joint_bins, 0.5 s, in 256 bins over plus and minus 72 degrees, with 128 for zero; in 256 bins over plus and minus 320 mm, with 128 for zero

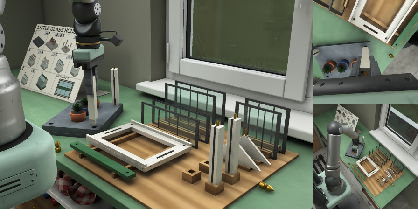R joints -44 33 -13 116 13 32 78, 423 250 928, 0 0 -100, -83 -56 0, 19. Torso joints 587. Camera -117 -582 1209, 66 68 -32, 72 -69 0

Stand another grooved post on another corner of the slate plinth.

129 131 129 128 129 125 127 1 128
